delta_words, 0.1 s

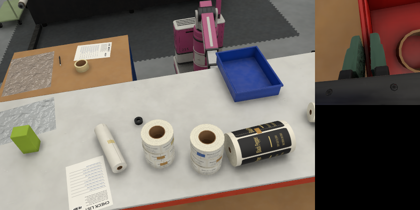R 261 1637 1330, -26 66 -70, -94 -1 35, 12. Camera 1772, -7 73 68, 100 10 0

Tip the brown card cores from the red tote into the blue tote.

R left 23 up 19 away 48 cw 7 tipleft 1 close 12
